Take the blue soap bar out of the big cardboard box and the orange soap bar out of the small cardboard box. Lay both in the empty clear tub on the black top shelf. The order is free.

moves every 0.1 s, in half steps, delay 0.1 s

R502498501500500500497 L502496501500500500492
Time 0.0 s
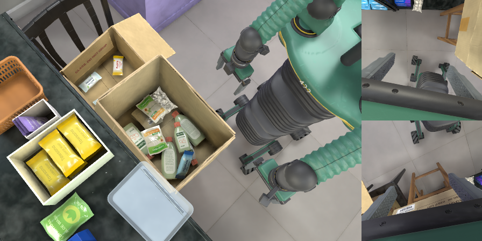C572 R569731360500600500552500414110e615607389 L586721263500600500448500586110e648620299

R492504514501496498500 L498486513494498498500
R478514536504492498494 L489470532486496495483
R464528561505488496500 L481452551480494490500
R451540578507484498496 L477438563474492485487
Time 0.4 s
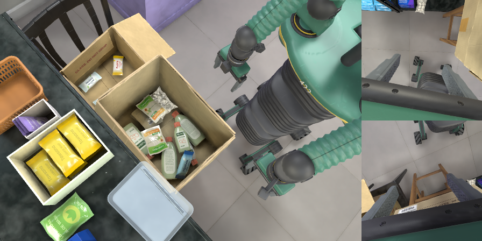C572 R564735366502600503556501417103e611609389 L584716269504600492446509584089e647618305

R442546586507482498500 L474434571469490484500
R442546586508482496500 L471434578469490484500
R459532564507486498500 L478452561477492487500
R481512531 L491478528488496493500e483514509
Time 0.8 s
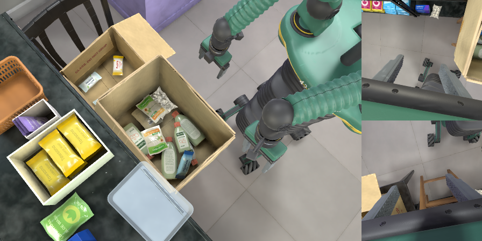C572 R553744382504600508566503425099e599616391 L578704283515595473443531576076e642619318

R498498506 Le494506485
R494502508503498502493 L502494507497498498484
R474520538506490499500 L487486540486494492500
R462530559507486498500 L476482562478492489500e453544535
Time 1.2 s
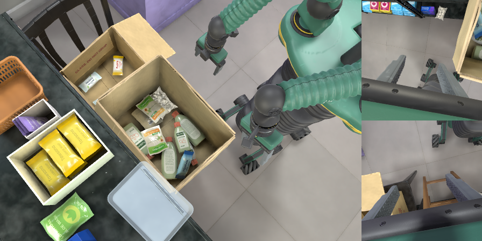C572 R551745385503599510568505426093e598616391 L577702285518594470442535574061e641620317

R475522543 L481488545483496492500e469534511
R492506514 Le486516485
L505496496e495506474
R504494498502500501492 L506496495502500501486e495506474
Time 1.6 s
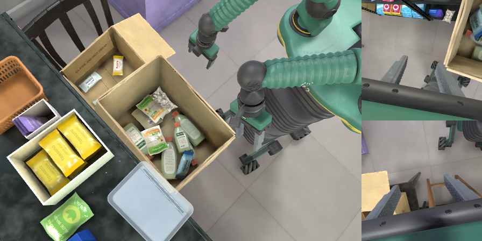C572 R546750392504599512571505430092e592620392 L573701293523589462442544569060e635625318

R487508528504494498500 L491494518494498495500e472532501
R466526562505486496500 L472490547483494492500e443564535
R468526559504488498500 L471492548483494492500e451562535
R485512529 L488496526e474536511
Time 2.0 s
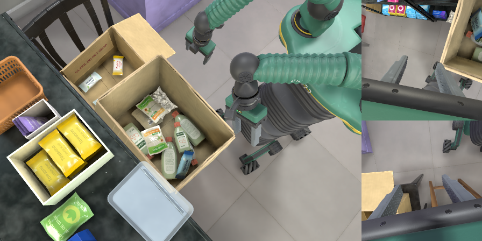C572 R541754401505599515576506435084e586625395 L569699299528585456442552563060e628634321

Le492514491
R494502515503496500492 L505492504
R471520548507488498500 L495484516
R449538577508482496490 L487486523
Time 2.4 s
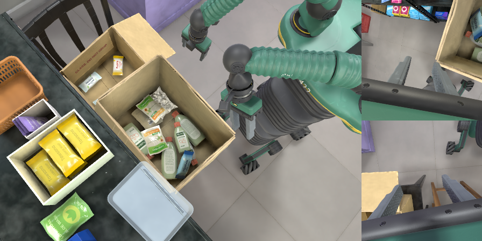C572 R538756406505598518579507439076e583628396 L568698301528585455442552563046e627637322

R442544589508482496500
R445544586508482496500 L501496506
R448540581510480497500 L506496499
R450538575508482499500
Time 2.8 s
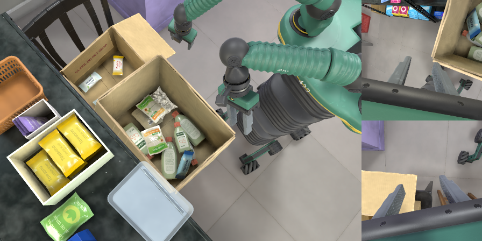C572 R525766424507597524587506450074e573641403 L567697304528585455442553563046e626638323

R452536574508482499500
R456532565508484499500
R467522550507490500500
R480510530504494501500
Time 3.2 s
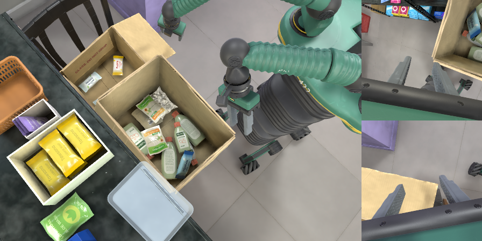C572 R516773437506595529591507460074e568653409 L567697303528585455442553563046e626638323

R493500512
hold
hold
hold
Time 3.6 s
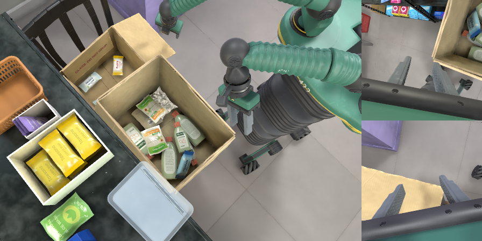C572 R515774439506595530592507461074e567654409 L567697303528585455442553563046e626638323

hold
R503494500 L506496499
R504492498
hold
hold
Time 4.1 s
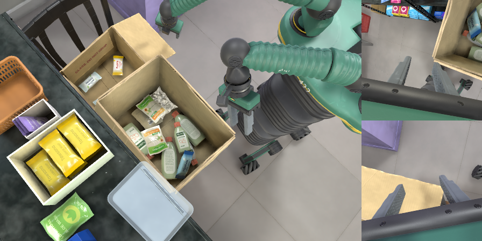C572 R515773439505595530592507461074e567654409 L567697303528585455442553563046e626638323

hold
hold
Le495508494
Le492512487
Le492514481
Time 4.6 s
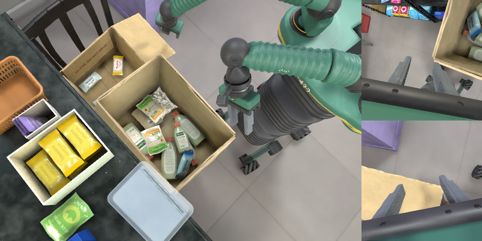C572 R515773439505595530592507461074e567654409 L567697303528585455442553562046e626638321

L504498498
Le493512490
hold
hold
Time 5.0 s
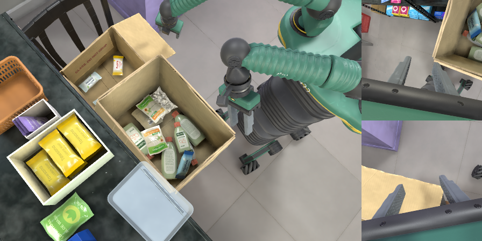C572 R515774439505595530592507461074e567654409 L567697303528585455442553563046e625639318

hold
B501499501
B507494503
B516485508
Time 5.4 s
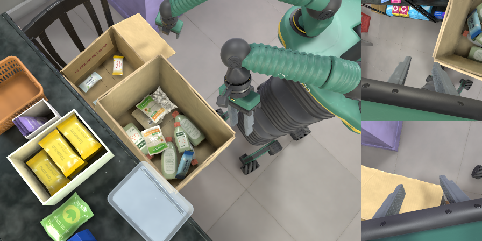C572 R514773438505595530592508462074e566654409 L567697303528585455442552562046e624639318

B525476513
B533469517
B540464521
B544461523
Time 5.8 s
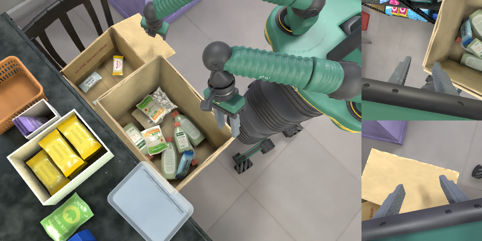C572 R496773434504595531594508465074e552654408 L554697301530585456439552560046e613640319

B545459523
B544460523
B542463522
B536468519
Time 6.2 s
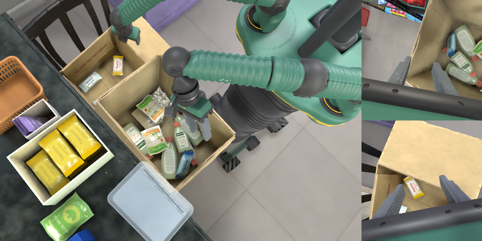C572 R466774426502595531596507472074e525654404 L533697298534584458436553555046e592640320

B528474515
B519482510
B510491505
hold
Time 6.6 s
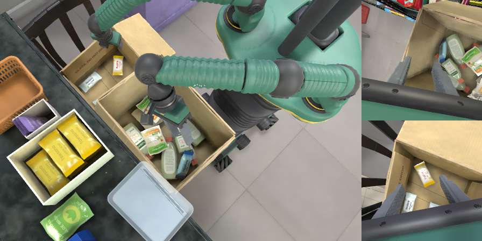C572 R449774420501595531597507476074e506653399 L521697294536584460434553553046e577639318

hold
hold
hold
hold
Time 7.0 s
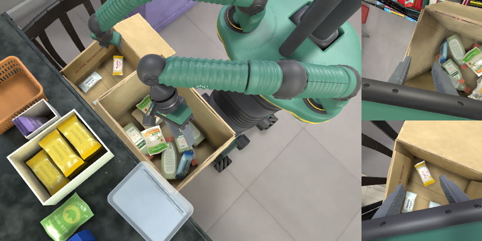C572 R450773419500595531597507476074e506653399 L522697294535585460433552553046e577639318

hold
hold
hold
R503496500
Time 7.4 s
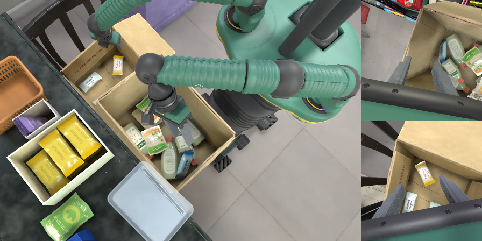C572 R449773420501595531597507476074e506654399 L522697294535585460433553553046e577639318

hold
R503498500 L504500501
R503506500e499514502 L504506501e496516502
R503520500e499528502 L503520500e495532504
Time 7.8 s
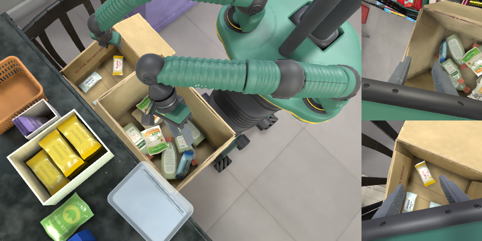C572 R449774420501595531597507476074e506654399 L522698294535585460433553553046e577640318

R503534500e497542500 L503536500e496544502
R503546500e496552499 L503548500e497548500
R503548500e496556499 L506550499e497548500
R502546501e497554500 L506548499e496550502
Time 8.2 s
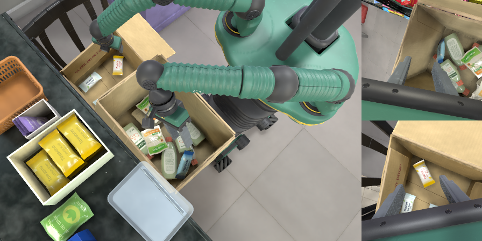C572 R449783420501595531597507476074e505661399 L522706294535585460433553553046e577646318

R500540500e499550502 L504542501e496550502
R503540500e499548502 L503540500e496550502
R503538500e500546500 L503538500e496550502
R503538500e500546500 L504540501e496550502
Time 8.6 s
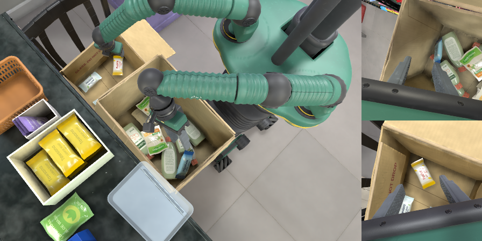C572 R449794420501595531597507476074e505673399 L522717294535585460433553553046e577658318

R501538498e500548500 L504542501e496550502
R503540500e499548502 L503542500e496550502
R502536501e499546502 L503536500e496548502
R502526501e502538501 L504526501e496546505
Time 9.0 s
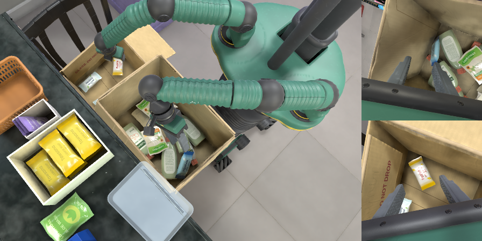C572 R449803420501595531597507476074e505682399 L522726294535585460433553553046e577667318

R503510500 L506512499e496530505
R503500500
hold
L503500500
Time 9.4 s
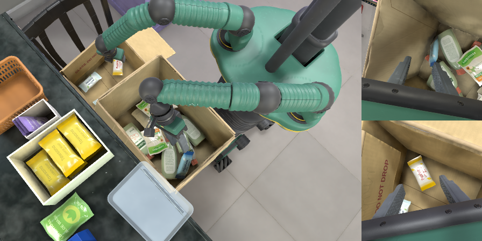C572 R449804420500595531597507476074e506684399 L522728294535585460433553553046e577670318

R503498500
hold
R503500500500498500500 L504504501
R500512497503492500500 L504524501
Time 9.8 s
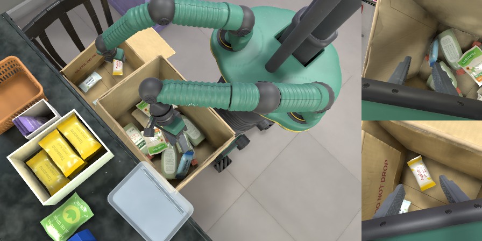C572 R449804420501595531597507476074e506685399 L522728294535585460433553553046e577670318

R497528498508484499500 L503548500
R497542498511478498500 L506568499
R498546496512476497500 L506576499
R499544494511476496500 L504574498
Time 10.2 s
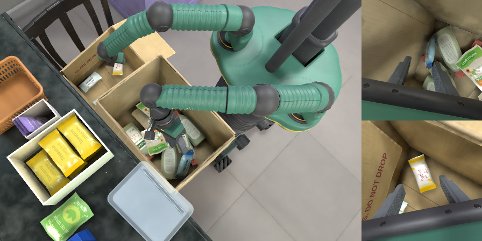C572 R449813419498593537599506491074e504692395 L522742294535584460434553553046e576672317

R498538496508480499500 L500566497
R500528500507486500500 L501550496
R500516500506490499500 L501532498
R501506498503494500500 L501514498
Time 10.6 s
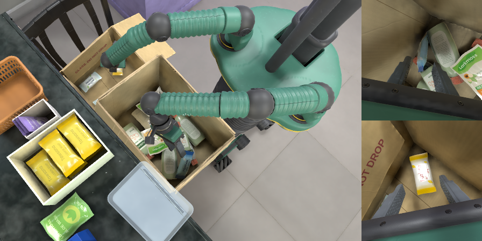C572 R448820419495591541600505502074e504698392 L522753294536584460433553553046e575676316

hold
L503496500
hold
hold
R504510505 L510512493e500506487
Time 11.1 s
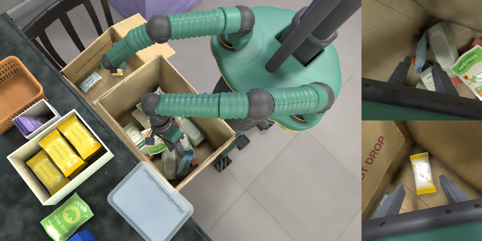C572 R448820419494591542600505503074e504699391 L522754293535585460433553553046e574677315

R503532512 L519532485499502502500e503504477
R504544518 L524546478499504502500
R504544518 L524548478498504503500
R502536517500498503500 L519540482
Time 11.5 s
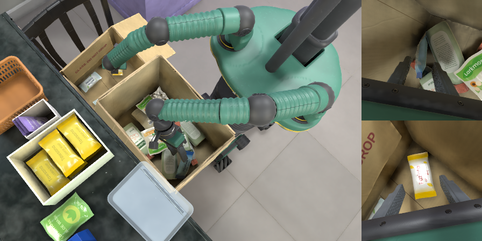C572 R448829422495591542600504503074e503707393 L526763290534584458434553553046e576676311

R501530516 L514530485
R499524514 L512524487
R501522516 L512522487
R500522513 L512522487
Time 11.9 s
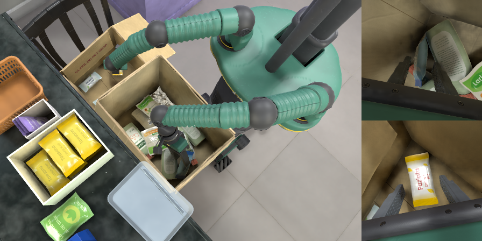C572 R448835425494590542600505504074e502713395 L528769287533584458434553553046e576677309

R502520511 L512522487
R501514508 L510518490
hold
hold
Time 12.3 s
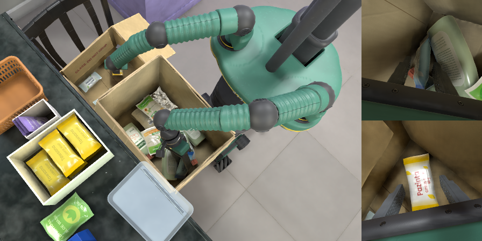C572 R448839427493590542600505504074e502716396 L530772285533585458434552553045e577677308

R501496498500500500460 L503504500500500500460
R501496498500500500460 L503504500500500500460
R503496500500500500460 L501502498500500500460
R502496501500500500460 L501496498500500500470
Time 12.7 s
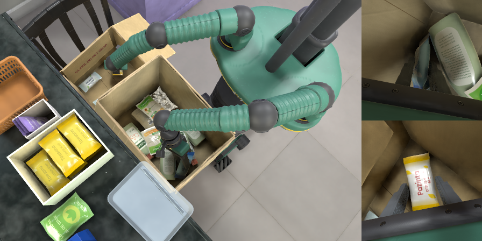C572 R448839427494591542600505504055e502717396 L530773285533584458434553553021e577678307

R502496501500500500490
R503496500500500500490
R503496500500500500490
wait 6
R500496500
hold
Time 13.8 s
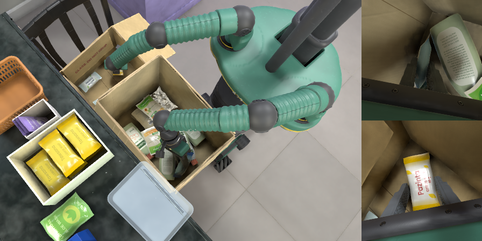C572 R448839427494591542600505504055e502717397 L530773285533584458434553554021e577678308

hold
R503468490 L497476510
R503442480 L493452520
R505420476502498501500 L490434523500500503500
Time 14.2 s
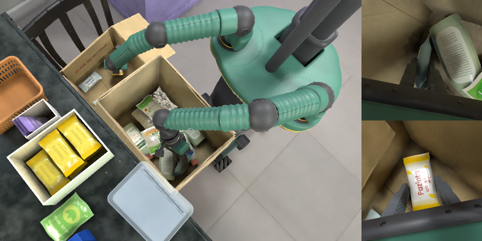C572 R448836426493591542600505504055e502715396 L529770286533585458434552554021e577677308

R505412476502494501500 L491428518501502508500
R499398479500486500500 L496418515507502518500e540440493
R495386484501480498500 L503408510509502527500e565420484
R495380486503478500500 L506400505511502531500e579414485
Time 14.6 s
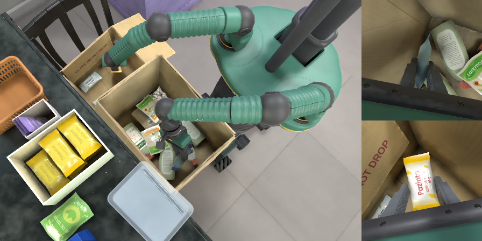C572 R447814421489590541599506514055e505691391 L527752290521589460429542556021e586663309

R497382488502476501500 L510394500513502532500
R495386484500476500500 L508392496513502532500
R496390479501476498500 L506392495511502531500
R495392474503474500500 L507390498511502531500
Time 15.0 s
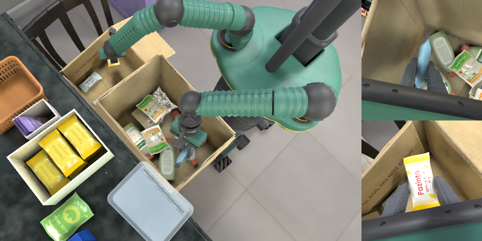C572 R446790417481590539595506531055e513672392 L528730290498595468423519560021e605646309

R495394464502472501500 L508390499513504532500
R497394455502472501500 L511392496513504532500
R496396449502472501500 L514396488513502532500
R497396445502470501500 L520408480513502532500
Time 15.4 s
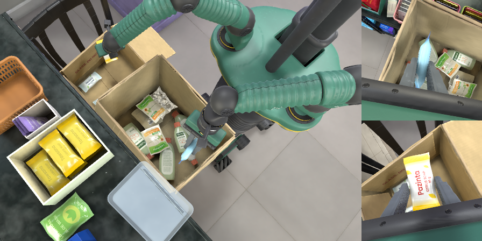C572 R445769408472589536586507550055e523657393 L530708289475594477422495563021e624635317

R495394444502470501500 L532422471511504531500
R496394442502472501500 L547444458509504527500
R496396442502472501500 L560466445509502524500
R498400440500470500500 L565480434509502524500
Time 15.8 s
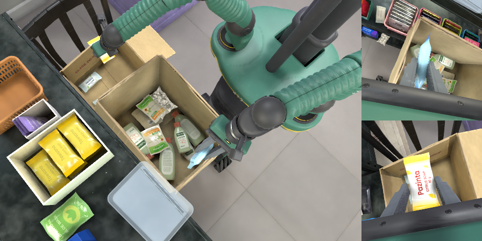C572 R444747396464589530573507568055e533648395 L538696281456588484427475563021e635631333

R496402439500470500500 L567488428507502523500
R496406439502468501500 L566494422507502520500
R496414436502464501500 L565498418507502520500
R496426436502464501500 L559498422507502520500
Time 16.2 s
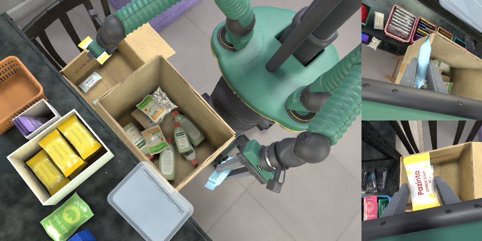C572 R443728383458588521555506583055e540643397 L552695265442580489433460563021e638631335

R498436440502468501500 L552496432507502518500
R499448454502474501500 L538498446505500514500
R501462468500482500500 L525498461503500510500
R502478484499490502500 L513498480501500506500
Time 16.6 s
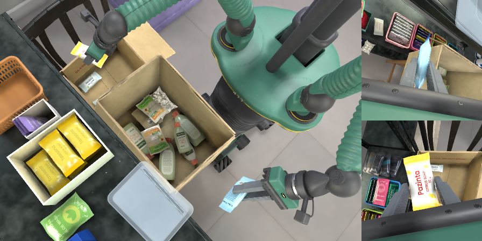C572 R442718373454588514539505592055e542641398 L560695253434574492438451561021e639631329

hold
hold
hold
hold
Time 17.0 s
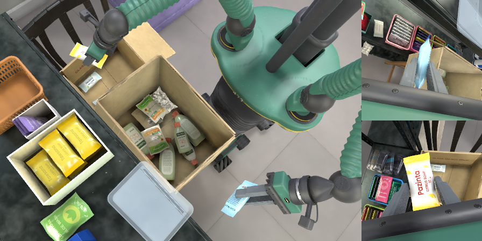C572 R442717372454588512536506593055e543641398 L561695252433574493439450561021e639632327

hold
L500496503
L499496504
hold
hold
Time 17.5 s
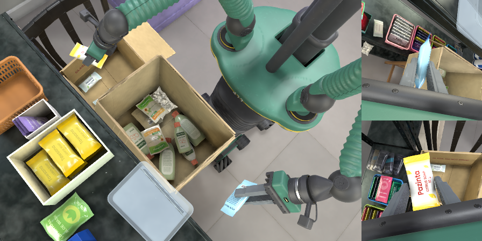C572 R442717372454588512536506593055e543641398 L560695252433574493439450561021e639632327

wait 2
R503492502 L503492500
R503482502e497488498 L502482501e501486496
R502470501e497474498 L502470501e501472496
R502460501500500500500e495464496 L502460501e500460497
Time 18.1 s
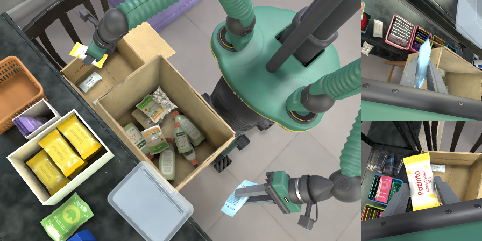C572 R442715372454588513536506593055e543638398 L560692252433574493439450561021e639629327

R502454501e496460499 L503454502e500458497
R502444501e497458500 L503446502e501456498
R502442501e500458500 L503442500e501458498
R503452502e498460499 L502452501e500458497
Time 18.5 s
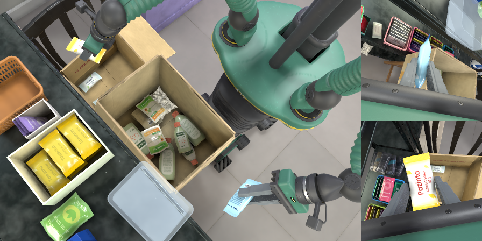C572 R442706372454588513536506593055e543631398 L560684252433574493439450561021e639622327

R502458501e498460499 L502458501e500458497
R502456501e497460498 L502456501e500458497
R503452500e498460499 L502454501e500458497
R503454502e498460499 L503456502e500458497
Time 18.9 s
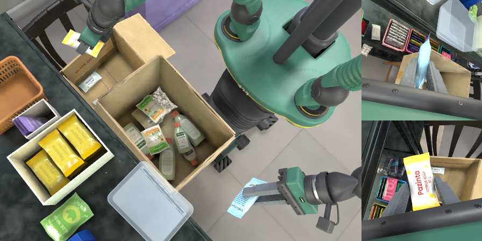C572 R442696372454588513536506593055e543620398 L560673252433574493439450561021e639611327

R503454502e498460499 L504454501e500458497
R502456501e498460499 L503456500e501458496
R502454501e497460498 L502454501e501458496
R502456501e497460498 L502456501e500458497
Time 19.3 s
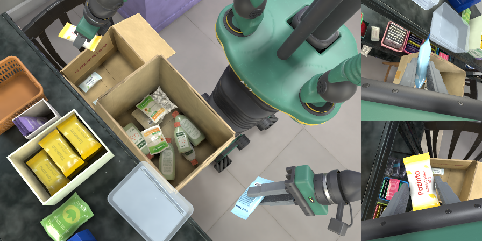C572 R442687372454588513536506593055e543611398 L560665252433574493439450561021e639602327

R503456500e497460500 L503456502e500458497
R502456501e497460500 L503456502e500458497
R503454502e498458499 L502454501e500458497
R503456500e498458499 L502456501e501458496
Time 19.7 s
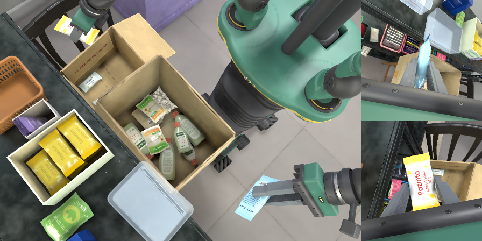C572 R442678372454588513536506593055e543603398 L560656252433574493439450561021e639593327

R503454500e498458499 L502456501e501458496
R502454501e498460499 L504454501e500458497
R503454502e498460499 L504454501e500458497
R503456502e498460499 L503456502e500458497
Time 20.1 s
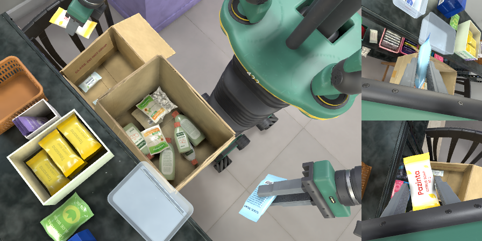C572 R442669372454588513536506593055e543594398 L560647252433574493439450561021e639584327

R502460501e497460498 L502460501e501458496
R502468501e494462498 L502468501e499458494
R502478501e496474499 L503480500e499472494
hold
